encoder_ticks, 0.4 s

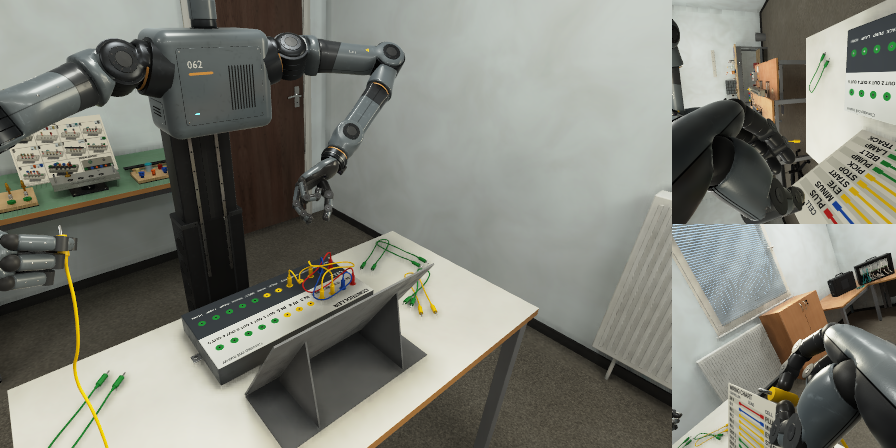R joints 27 70 -9 57 143 -90 -19, 541 -428 485, -26 86 -44, 92 36 17, 1, tips 16 33 107, 25 56 109, 6 45 65, -13 42 57. L joints 53 81 -94 133 5 -3 -8, 433 56 344, 67 -32 -67, 43 90 0, 24, tips 17 -27 124, 25 -67 124, 6 -67 125, -13 -40 67. Torso joints 903. Base. Camera 1104 -448 763, -68 57 -46, 63 77 2
2357,2844,1941,2701,3671,1025,1834,1,16,33,107,25,56,109,6,45,65,-13,42,57,2655,2969,976,3564,2102,2019,1955,24,17,-27,124,25,-67,124,6,-67,125,-13,-40,67,903,0,0,2048

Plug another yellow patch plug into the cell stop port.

2296,2869,2024,2858,3681,1061,1927,0,18,36,106,25,52,108,6,45,65,-13,42,57,2573,2919,1019,3545,2067,1988,1941,24,17,-27,124,26,-67,124,6,-67,125,-13,-41,67,900,0,0,2048
